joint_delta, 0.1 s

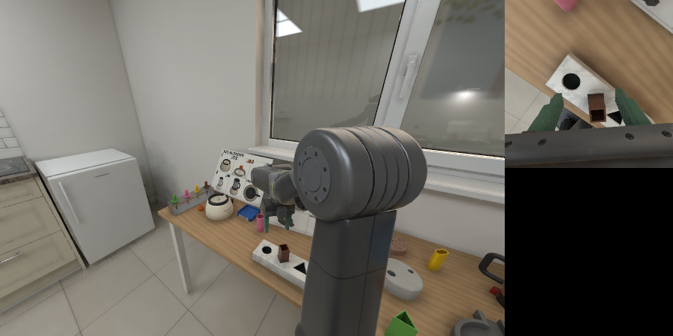R joints -50 19 89 0 73 3, 381 277 141, 0 0 -100, 72 -69 0, 72. Torso joints 255. Base. Camera -94 55 595, 76 54 -37, 58 -81 0

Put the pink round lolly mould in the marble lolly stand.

R490562418500519510500 B500500500
